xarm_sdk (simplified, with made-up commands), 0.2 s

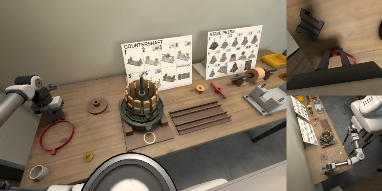R 672 317 865, -9 0 -100, 0 -100 0, 32. Base. Camera 245 -20 1418, 63 -17 -76, -26 -96 0
arm.set_servo_cartesian([672.4, 316.7, 864.5, -179.9, 5.3, 0.0])
arm.set_gripper_position(245)
base.move(0.0, 0.0, 0.0)

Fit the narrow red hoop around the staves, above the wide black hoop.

arm.set_servo_cartesian([672.4, 316.7, 854.5, -179.8, 5.3, 0.1])
